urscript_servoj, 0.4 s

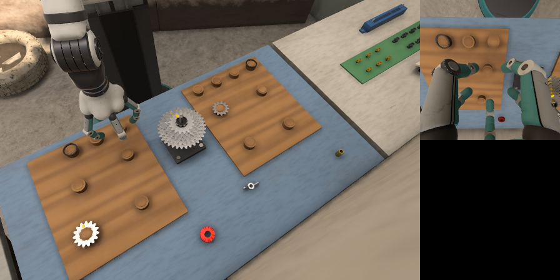R joints 9 30 119 1 31 -59, 510 -66 152, 0 1 -100, 64 77 0, 75, tips 0 -46 146, 44 -14 146, 27 37 146, -27 37 146, -43 -14 146. Torso joints 805. Base. Camera 942 21 770, -43 20 -88, 33 94 5
servoj([0.1502, 0.5255, 2.0706, 0.0116, 0.5480, -1.0328])
rq_move(133)
set_thumb([0.000, -0.046, 0.146])
set_index([0.044, -0.014, 0.146])
set_middle([0.027, 0.037, 0.146])
set_ring([-0.027, 0.037, 0.146])
set_little([-0.043, -0.014, 0.146])
set_torso([0.805])
set_base([0.000, 0.000, 0.0000])

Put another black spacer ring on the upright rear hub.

servoj([0.3574, 0.6368, 2.0402, -0.0022, 0.4654, -1.2277])
set_little([-0.044, -0.014, 0.146])
set_base([0.000, 0.000, -0.0001])
